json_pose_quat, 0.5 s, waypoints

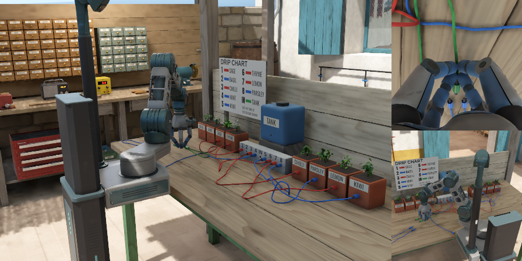R 433 374 895, 1 0 -100, -90 44 -1, 8, tips 0 -12 159, 15 0 159, 0 15 159, -13 0 159. Base. Camera -435 -1427 1466, 46 86 -24, 88 -48 -3
{"arm": {"position": [0.433, 0.374, 0.895], "rotation": [0.003, -0.529, 0.849, -0.001], "gripper": 0.008, "thumb": [0.000, -0.012, 0.159], "index": [0.015, 0.000, 0.159], "middle": [0.000, 0.015, 0.159], "ring": [-0.013, 0.000, 0.159]}, "base": [0.000, 0.000, 0.000]}

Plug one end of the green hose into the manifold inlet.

{"arm": {"position": [0.414, 0.402, 0.940], "rotation": [0.001, -0.497, 0.867, -0.001], "gripper": 0.000, "thumb": [0.000, -0.005, 0.156], "index": [0.006, 0.000, 0.155], "middle": [0.000, 0.007, 0.155], "ring": [-0.004, 0.000, 0.155]}}
